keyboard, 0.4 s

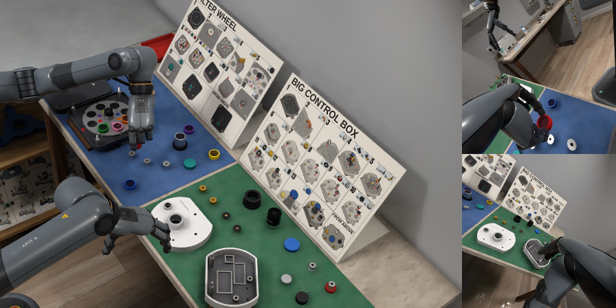R -115 1107 811, 0 100 0, 94 0 35, 96, tips 17 -13 122, 29 106 123, 6 107 125, -18 107 121. L -156 1222 1230, 1 100 1, -13 -1 99, 11, tips 16 -27 123, 25 -64 125, 6 -45 63, -14 -42 57. Base. Camera 2180, 6 71 70, 100 -8 0

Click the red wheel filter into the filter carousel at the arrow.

L> a50 f1 w46 e1 x11
